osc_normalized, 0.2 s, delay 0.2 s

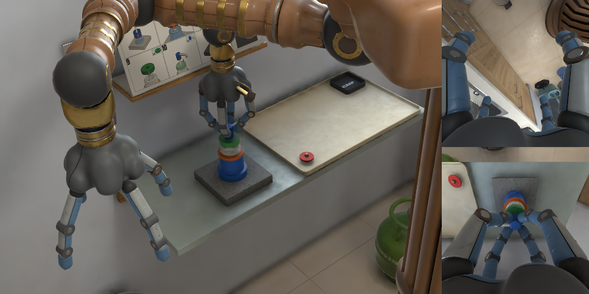R 446 434 188, 0 0 -100, 38 93 0, 24, tips 0 -22 178, 21 0 178, 0 21 178, -21 0 178. L -65 728 400, 0 0 -100, 57 -82 0, 195, tips 0 110 179, 110 0 179, 0 -110 179, -110 0 179. Camera -844 660 1107, 79 -12 -60, -21 -97 -8

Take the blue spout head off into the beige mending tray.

[-0.002, 0.001, 0.030, 0.000, 0.000, 0.000, 0.96, 0.000, 0.000, 0.000, 0.007, 0.000, 0.008, 0.000, 0.010, 0.008, -0.007, 0.000, 0.005, 0.000, 0.000, 0.000, 0.000, 0.000, 0.000, -1.00, 0.000, 0.000, 0.000, 0.000, 0.000, 0.000, 0.000, 0.000, 0.000, 0.000, 0.000, 0.000]
